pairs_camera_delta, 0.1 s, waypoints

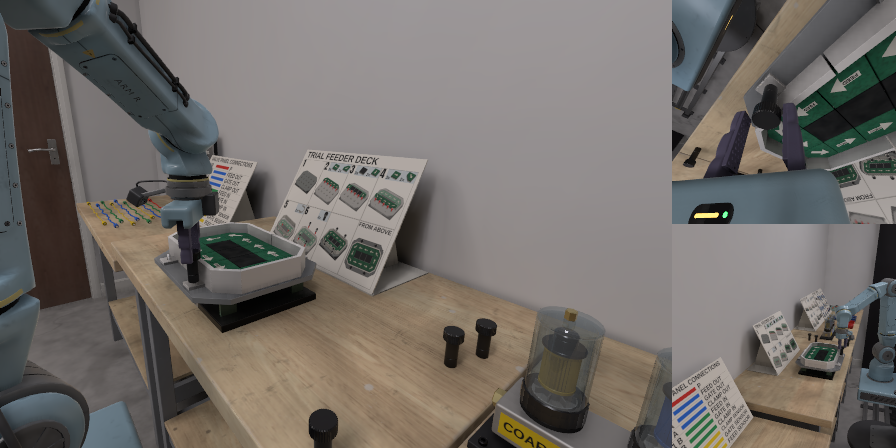R -243 40 591, -3 97 25, -12 -25 96, 37. Base. Camera 315, 2 -97 -26

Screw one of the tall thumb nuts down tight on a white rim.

position x=-10 y=+1 z=-5 rotation rx=+0.6 ry=-34.5 rz=-8.8 | base forward=+0 left=-1 turn_left=+0.0
